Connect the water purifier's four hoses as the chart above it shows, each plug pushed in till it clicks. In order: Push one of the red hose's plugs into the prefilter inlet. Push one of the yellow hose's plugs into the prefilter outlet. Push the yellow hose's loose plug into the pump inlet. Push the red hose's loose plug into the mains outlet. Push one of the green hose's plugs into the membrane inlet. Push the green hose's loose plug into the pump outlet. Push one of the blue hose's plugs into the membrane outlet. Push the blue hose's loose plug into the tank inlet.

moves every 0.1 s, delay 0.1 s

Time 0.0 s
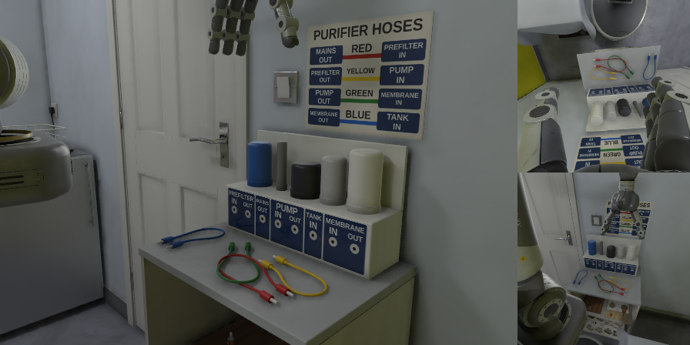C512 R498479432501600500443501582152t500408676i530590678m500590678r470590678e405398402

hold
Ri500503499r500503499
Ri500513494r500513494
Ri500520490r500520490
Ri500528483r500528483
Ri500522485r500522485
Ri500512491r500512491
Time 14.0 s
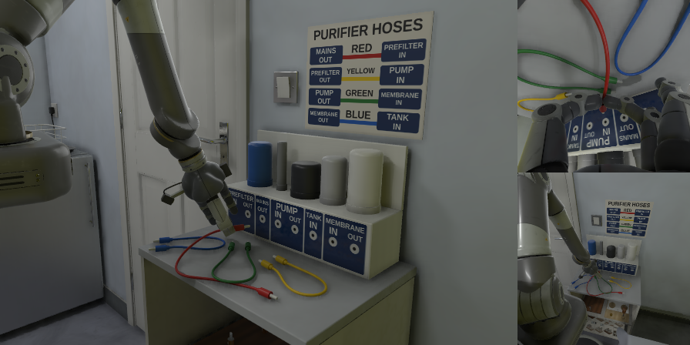C512 R479581483538590521466492594001t500485659i530595676m500509661r470595676e422427464

R478497544501473501500
R483498542501478500500
R490500535500485500500
R498503523500492501500
R504505510501498501500
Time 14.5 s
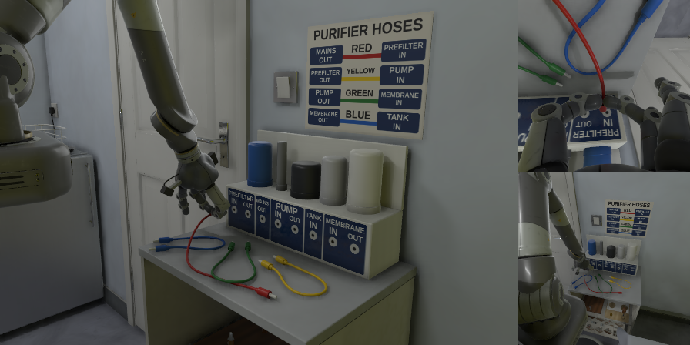C512 R470580505527590534431493572001t500485659i530595676m500509661r470595676e424427464

R505504504t500507496m500490494r500499501
Rt500505497i500499501m500493496
Rt500504497i500501500m500494497r500501500
Ri500503499r500503499
Ri500504498r500504498
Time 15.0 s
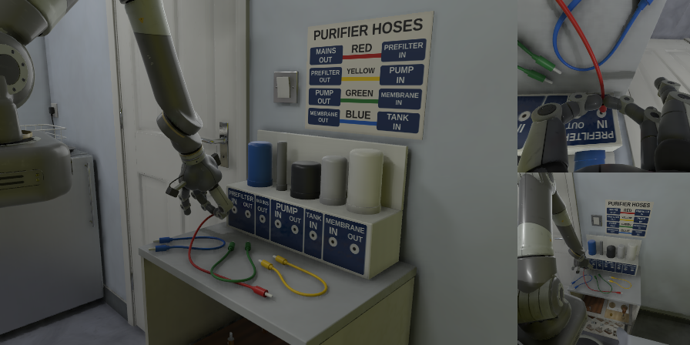C512 R471582506526590535431492572001t500485659i530595676m500509661r470595676e426428464

Ri500504498r500504498
hold
hold
R503500504498504502500
R505500507497508503500
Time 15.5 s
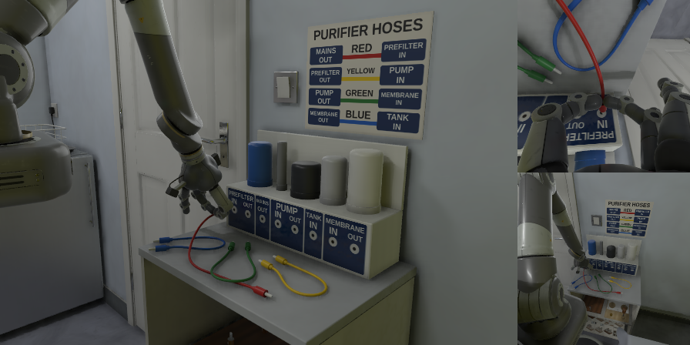C512 R471582507525591534433492574001t500485659i530599674m500509661r470599674e427428464

R505501506498506502500
R502502503
R502501502
R503501503
R503500503
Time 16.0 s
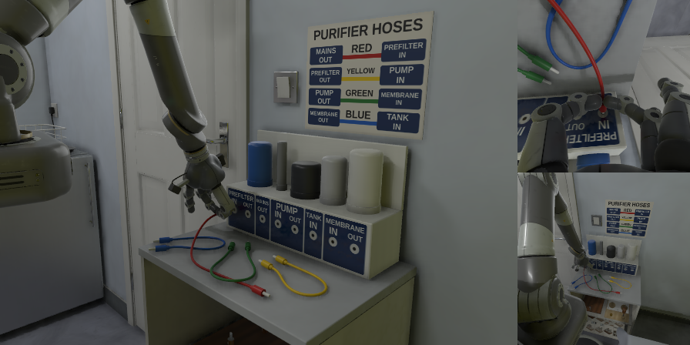C512 R473582509526592531437492577001t500485659i530599674m500509661r470599674e429429464

R503499502
R503499502
R503499502
Rt500505497i500499501m500492496r500499501
Rt500506497i500498501m500491495r500497501
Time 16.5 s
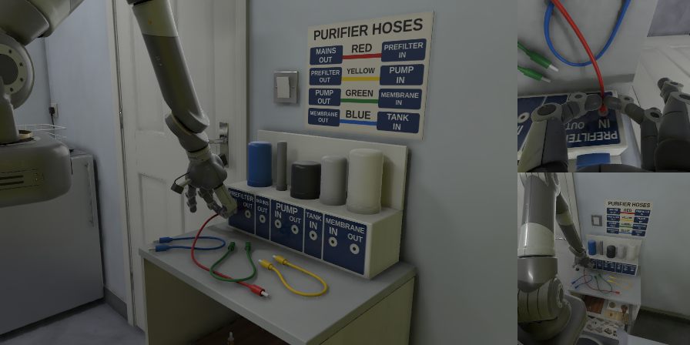C512 R474582510526592531437492577000t500486658i530599674m500507660r470599674e430429463

R500500501t500504498i500496502m500495497r500496502
Rt500504498i500498501r500498501
Ri500500499m500495497r500501499
Rt500505498i500502499m500494497r500502499
R501500501i500503499m500493496r500503499
R504501503501500499500i500502499m500492496r500502499
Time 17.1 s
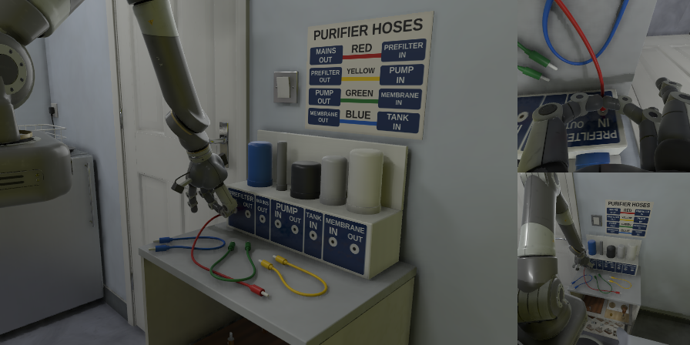C512 R474582510526592531437492577000t500488657i530598675m500506659r470598675e430429464

R506501505t500506497i500499500m500491495r500499500
R507500507501499499500i500497501r500497501
R509500508
R510500510i500498501r500498501
R510500511i500498501r500498501
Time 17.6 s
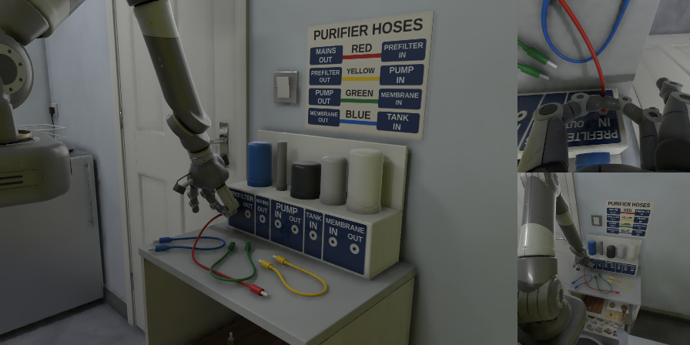C512 R476582511526591531436492577000t500489656i530597675m500506658r470597675e430430464

R510500511
R508500509
R499504499
R496504496
R495504495
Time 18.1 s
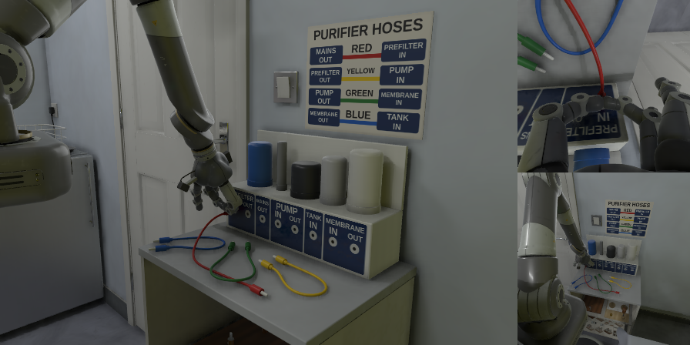C512 R477581513527591532436492577000t500489656i530595676m500506658r470595676e430430464

R497503496
hold
hold
R500502500
hold
Rt500503498i500502499m500493496r500502499
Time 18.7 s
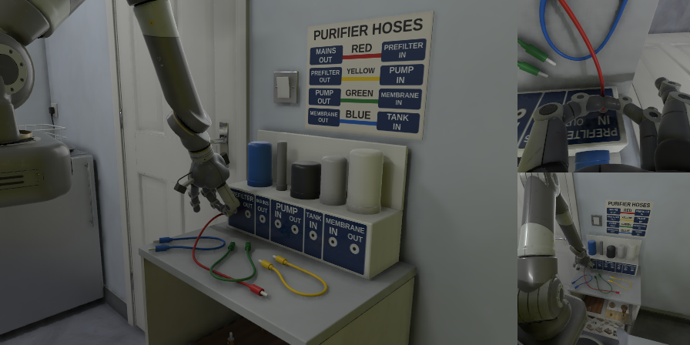C512 R476582512527591532436492577000t500489656i530595676m500507659r470595676e429430464

R499502499t500498500i500513493m500501499r500513493
R498503498500498500500t500492502i500525485m500510501r500517491
R497504496501495499500t500490502i500521487m500513501r500522486
R497504495501494499500t500490503i500516489r500518487
R499503498501497499500t500492502i500509493m500506501r500513490
Rt500497501
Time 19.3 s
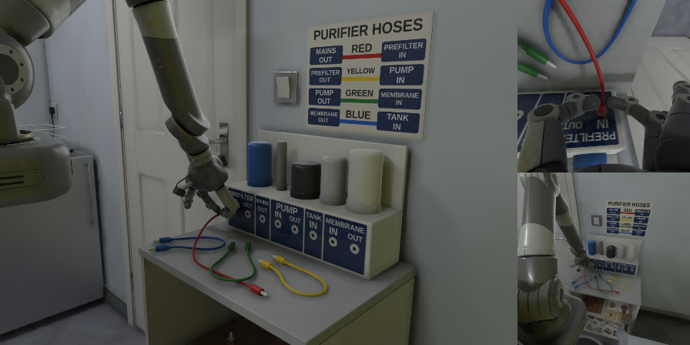C512 R475583510526590535431492572016t500479658i530621660m500519659r470620661e429430465

hold
hold
Rt500507499m500495500
R501500500
Rm500495500
Rt500504500m500495500
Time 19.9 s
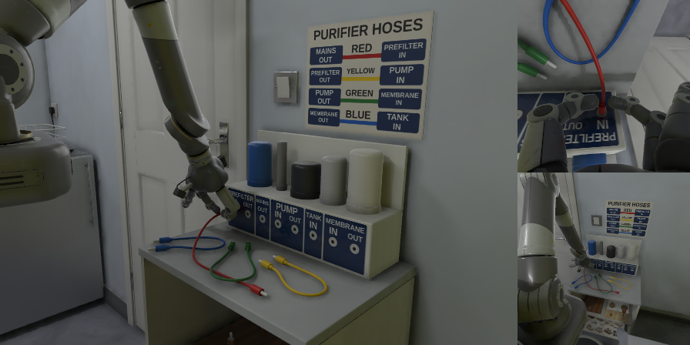C512 R475583510526590535431492572010t500483658i530623658m500516660r470625657e429430465

Rm500495500
Rt500503500m500495500
Rt500504500m500495500
Rt500501500m500495500
Rt500499500m500494500
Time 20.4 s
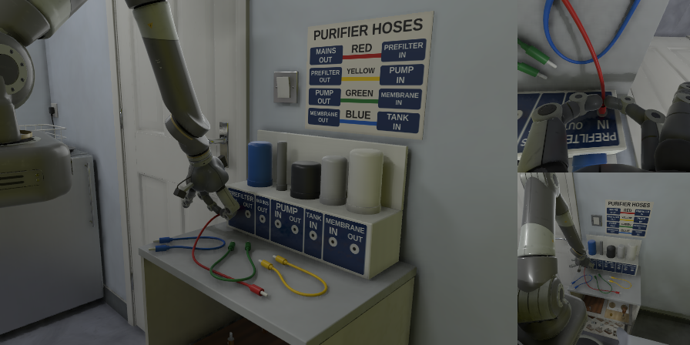C512 R475583510526590535431492572001t500486659i530623658m500510661r470625657e429430465

Rt500501499m500498499
Rt500504498i500500499m500496497r500499501
R502500501t500507497i500496503m500493495r500495504
R504499503499500501500t500507497i500492506m500491495r500491508
R505498505t500505497i500493506m500493496
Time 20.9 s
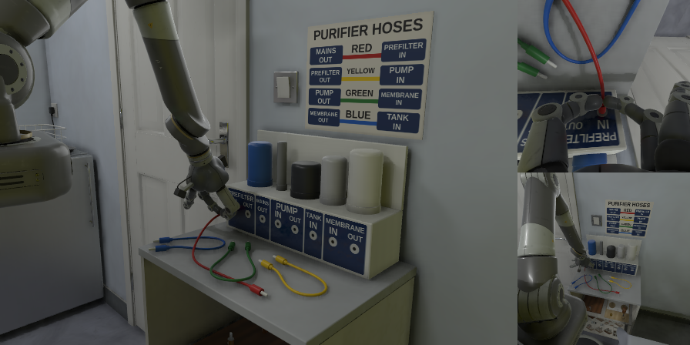C512 R475583510525591534432492572000t500486659i530615665m500509661r470620661e431430464

R506498506t500506497i500495504m500492495r500492506
R507499507500499500500i500498502m500491495r500492506
R509498508t500507496i500497502m500490494r500492506
R508498507m500489494r500492505
R507498508m500488493r500496503
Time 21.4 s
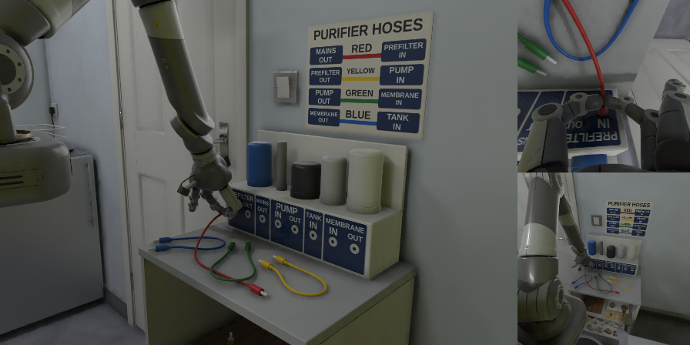C512 R477583511524591533431492572000t500486658i530607671m500509660r470609670e433431463

R504498505
R501499502i500501499r500498501
R499499499r500500499
R497499498
R498499498
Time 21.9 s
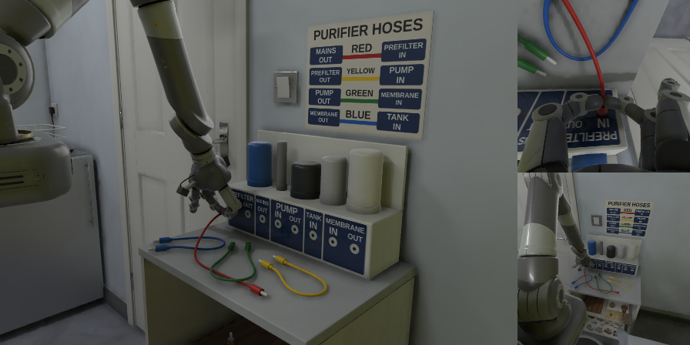C512 R476583511525591534431492572000t500486658i530603673m500509660r470602674e432430464

hold
R499500498
Rt500507496
Ri500506496r500506497
R499499498t500506496i500509494m500491494
R499498498t500500498m500500497r500512492
R497493497t500494500i500514490m500508499r500516488
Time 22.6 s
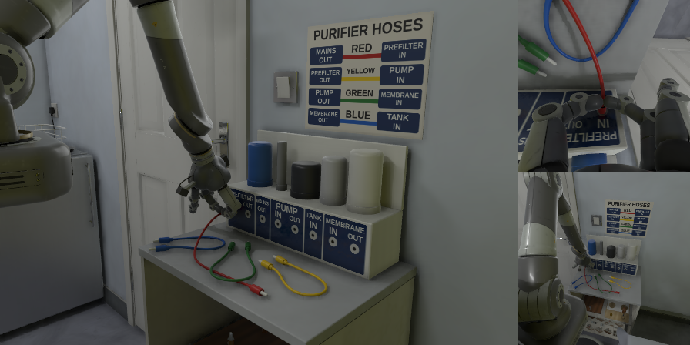C512 R476583511525591534431492572000t500486658i530606672m500509661r470606672e432430463

R495486494t500492500i500519485m500510500r500512491
R500482486500496500500m500510501
R509484475500489500500i500510491m500505501r500505496e518485470
R516488469501484500500r500505496e524488467
R516493470501482501500r500505496e528493469
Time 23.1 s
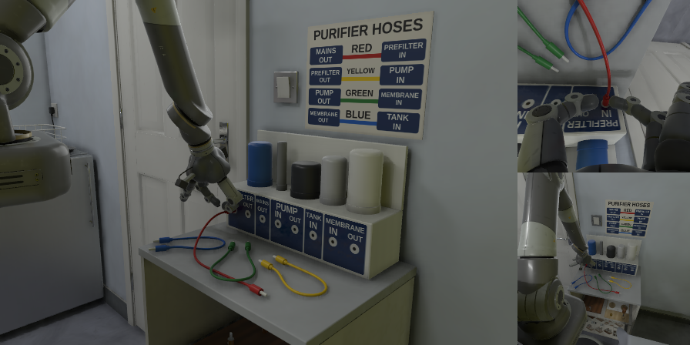C512 R477575503521591537423492564017t500479658i530623659m500519660r470618663e436423452

R516497473500481501500r500505495e526498475
R517499474500480500500i500503497r500504496e519502484
R519501470500476500500i500503497r500504496e518505489
R521501465500470501500i500503497e522509489
R523503461500467501500i500503497e526513490
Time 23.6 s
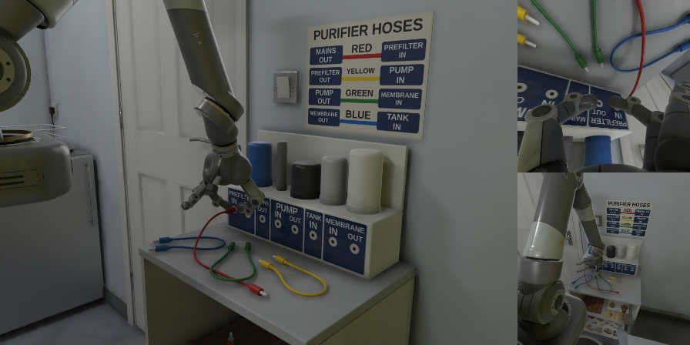C512 R487574487504590543404492526018t500478658i530619662m500520660r470621661e448424442

R524505459500466501500i500503497
R526506459500466501500i500503497r500505496
R527507458500466501500i500507494
R527508459501470501500
R527510462500476500500r500501499
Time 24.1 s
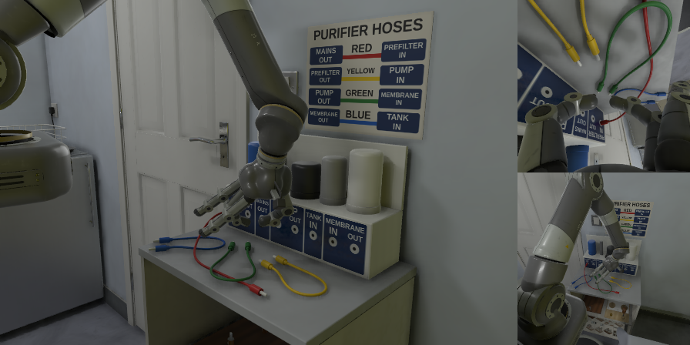C512 R500577463476590536408491462018t500478658i530620661m500520660r470625657e464435437

R521510472500484500500i500503497
R512509484500492500500
R505506493
R502502499
hold
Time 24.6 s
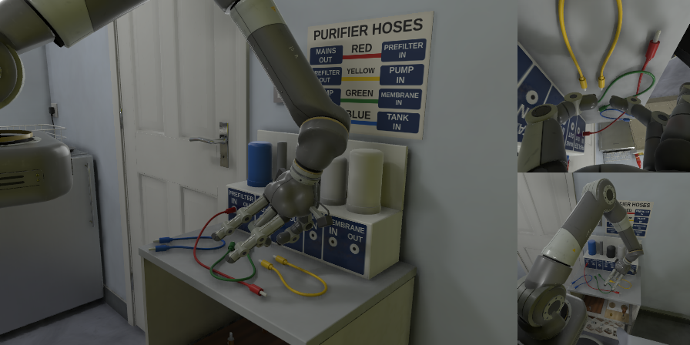C512 R508581452469590531418491444018t500478658i530624657m500520660r470625656e470442435

hold
R500501500500500500500
R500509499500499500500
R500517499500498500500
R500521499
R500520498500499499500
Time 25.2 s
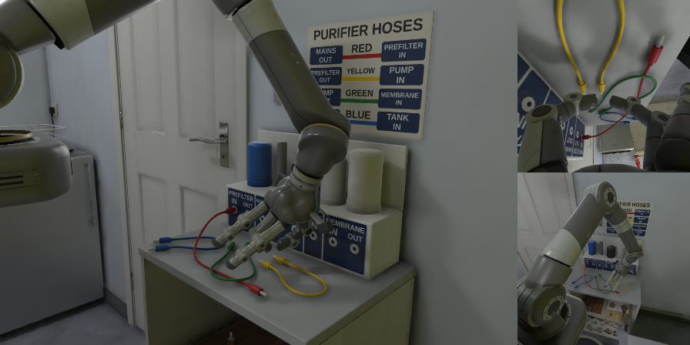C512 R508586451468590530419491442018t500478658i530625657m500520660r470625656e473447436

R499519498
R499518499
R500514500
R499509500
R499504500
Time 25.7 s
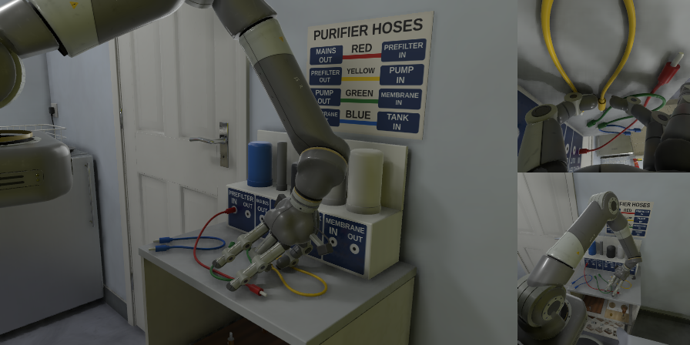C512 R508596451469590530419492442018t500479658i530625657m500520660r470625656e476452437

R499503500
hold
hold
Rt500505500m500495500
R500502501
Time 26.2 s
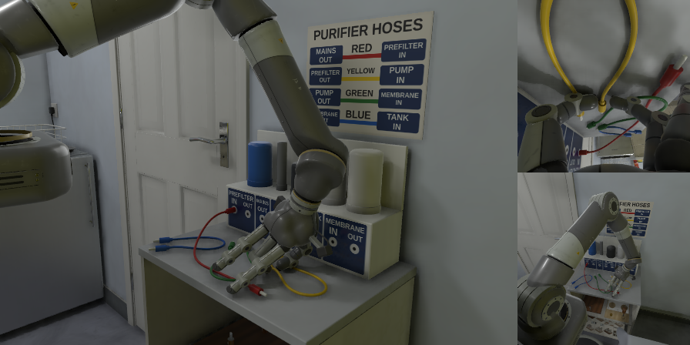C512 R508596451470590531419493442014t500480658i530625657m500518660r470625656e476452437

Rm500495500
Rt500504500m500495500
R498502499t500504500m500495500
Rm500495500
Rt500504500m500495500
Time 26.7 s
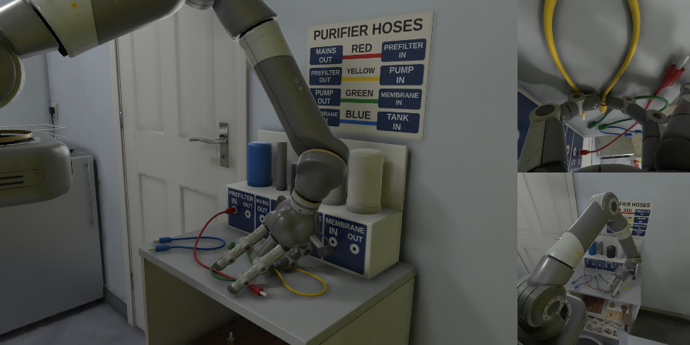C512 R509596451470590531419492442004t500484658i530625657m500511660r470625656e476452437

Rt500504500m500495500
Rt500505500m500494500
Rt500502499i500499501m500496498r500499501
Rt500505497i500494505m500491494r500495504
R499502500t500508495i500493506m500487491r500493506
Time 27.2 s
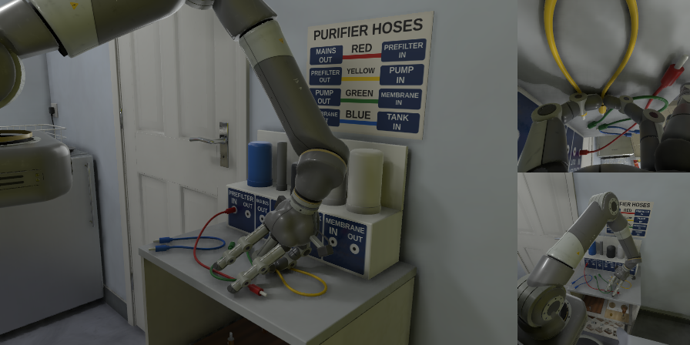C512 R508596451469590530419492442001t500485658i530623658m500509662r470624658e476452437

R499501500i500492506r500493506
Ri500492506r500492506
R499497500i500492506r500492506
R500490500i500492506r500492506
R499479502500502500500i500492505r500492505
